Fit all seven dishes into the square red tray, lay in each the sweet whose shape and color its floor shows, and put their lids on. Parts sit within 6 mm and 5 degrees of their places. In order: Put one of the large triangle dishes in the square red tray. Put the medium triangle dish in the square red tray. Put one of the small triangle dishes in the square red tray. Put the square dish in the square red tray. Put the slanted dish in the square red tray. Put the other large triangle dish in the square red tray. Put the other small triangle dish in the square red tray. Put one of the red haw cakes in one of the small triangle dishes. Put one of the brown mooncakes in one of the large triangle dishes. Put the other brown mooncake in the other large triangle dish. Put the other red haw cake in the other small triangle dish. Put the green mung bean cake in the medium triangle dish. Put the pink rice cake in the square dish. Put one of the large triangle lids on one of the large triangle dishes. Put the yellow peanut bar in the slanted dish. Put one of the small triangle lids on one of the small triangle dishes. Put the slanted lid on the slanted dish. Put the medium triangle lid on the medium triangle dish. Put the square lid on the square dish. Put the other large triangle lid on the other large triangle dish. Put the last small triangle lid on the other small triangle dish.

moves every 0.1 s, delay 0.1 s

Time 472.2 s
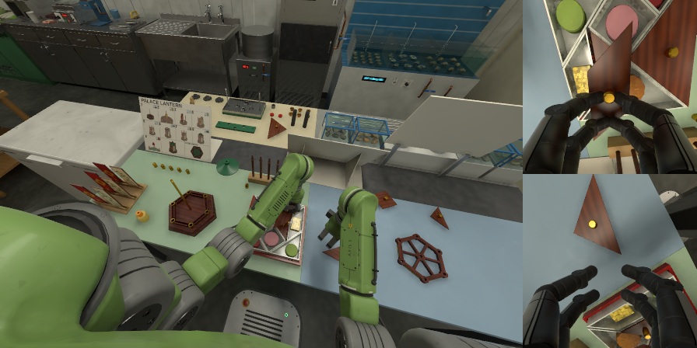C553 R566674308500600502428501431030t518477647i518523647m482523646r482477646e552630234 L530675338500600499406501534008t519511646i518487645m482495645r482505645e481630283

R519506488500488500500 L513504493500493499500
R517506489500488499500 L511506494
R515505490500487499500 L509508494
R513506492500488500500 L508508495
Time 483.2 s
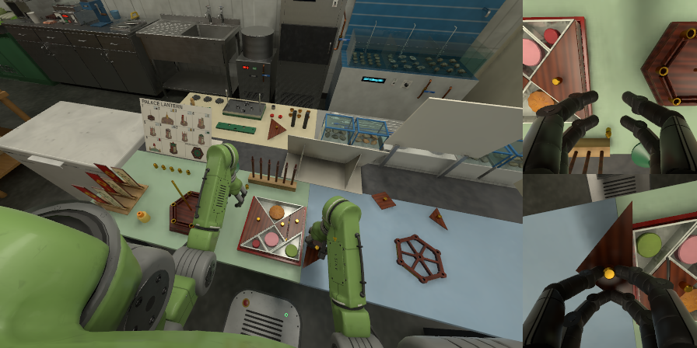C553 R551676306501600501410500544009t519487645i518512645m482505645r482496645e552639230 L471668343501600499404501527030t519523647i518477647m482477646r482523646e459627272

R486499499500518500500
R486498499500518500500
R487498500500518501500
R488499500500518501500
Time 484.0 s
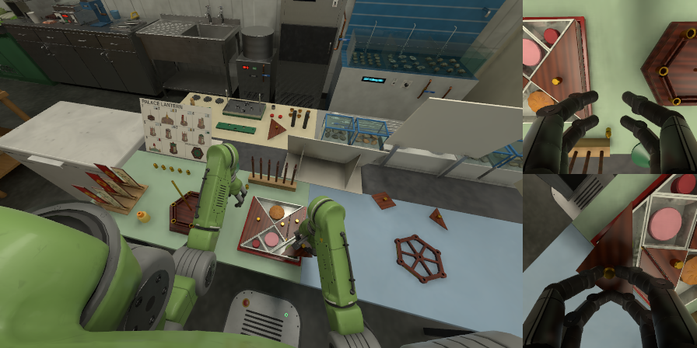C553 R543676306501600500445500584009t519487645i518512645m482505645r482496645e552642232 L471668343501600499404501527030t519523647i518477647m482477646r482523646e459627272

R489503500500507500500
R488505500500503500500
R489507500
R490509500i500458469
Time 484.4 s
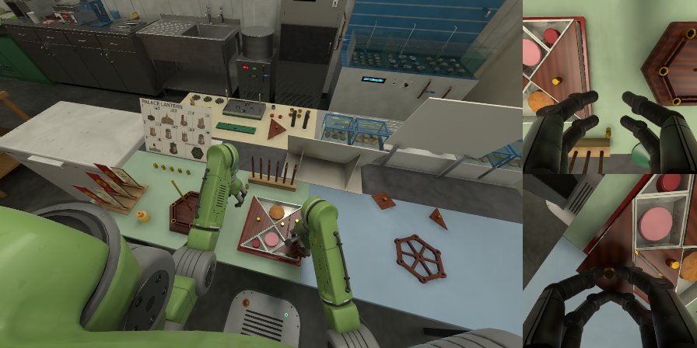C553 R539678306501600500451501587009t519487645i518512645m482505645r482496645e552643233 L471668343501600499404501527030t519523647i518477647m482477646r482523646e459627272

R492510501
R493510501
R495508500
R496506500
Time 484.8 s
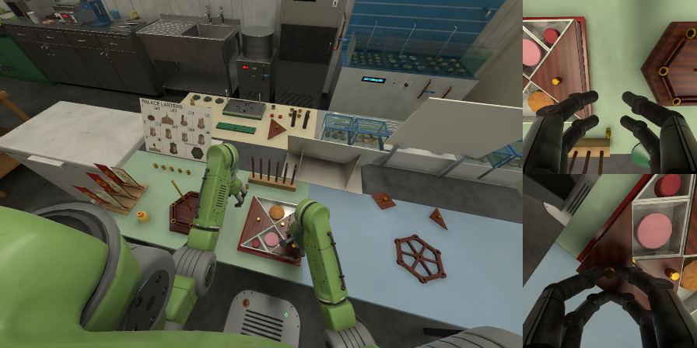C553 R536682307501600500451501587009t519487645i518512645m482505645r482496645e552645233 L471668343501600499404501527030t519523647i518477647m482477646r482523646e459627272

R498504500
hold
hold
hold
hold
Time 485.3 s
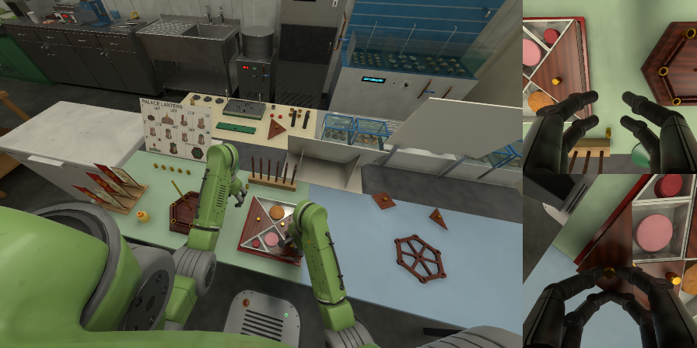C553 R535684307501600500451500587009t519487645i518512645m482505645r482496645e552646233 L471668343501600499404501527030t519523647i518477647m482477646r482523646e459627272

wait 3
R501500498
R501501498500501500500
R501502498
R501503498501501500500
R501503498501502500500
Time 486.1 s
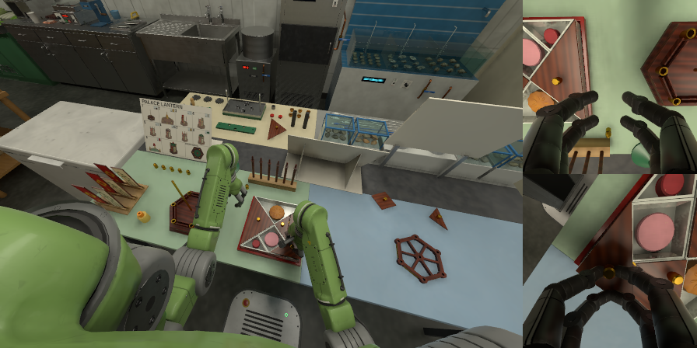C553 R535684307501600500452500588009t519487645i518512645m482505645r482496645e552646233 L471668343501600499404501527030t519523647i518477647m482477646r482523646e459627272

R501503498
R501503498
R501503499
R500503499
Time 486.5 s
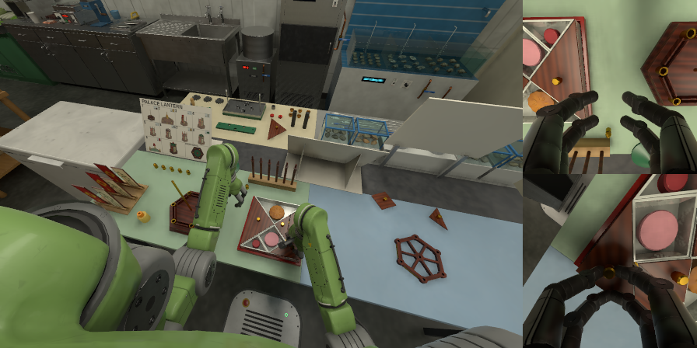C553 R536686306501600501453500588009t519487645i518512645m482505645r482496645e552647232 L471668343501600499404501527030t519523647i518477647m482477646r482523646e459627272

R500503499
R500502499
R500502499
R500502499t500528484
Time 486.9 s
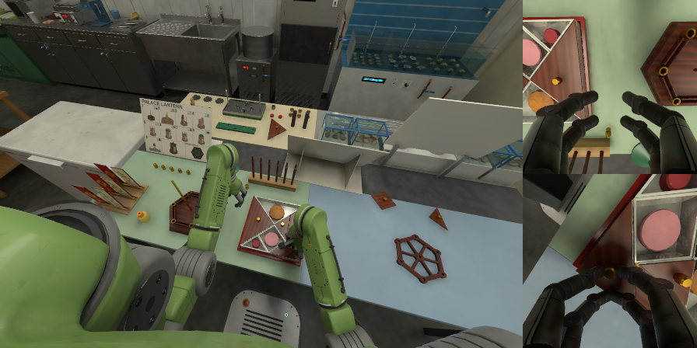C553 R536687307501600501453500588009t519487645i518512645m482505645r482496645e552647231 L471668343501600499404501527030t519523647i518477647m482477646r482523646e459627272

R501502499
R501501499
R501501499
hold
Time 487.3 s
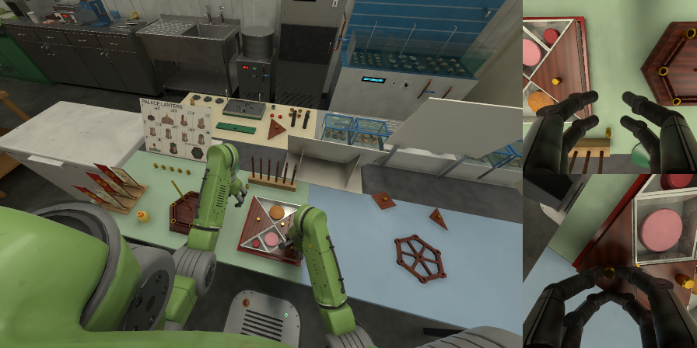C553 R536688307501600501453500588009t519487645i518512645m482505645r482496645e552647231 L471668343501600499404501527030t519523647i518477647m482477646r482523646e460627272

hold
Rt500515493i500476487m500478487r500523486
Rt500501500i500499500m500499500r500501500
Rt500499500i500501500m500501500r500499500
Rt500499500i500501500m500501500r500499500
R500501499t500498499i500501499m500501499r500499499
Rt500498499i500501499m500502499r500498499
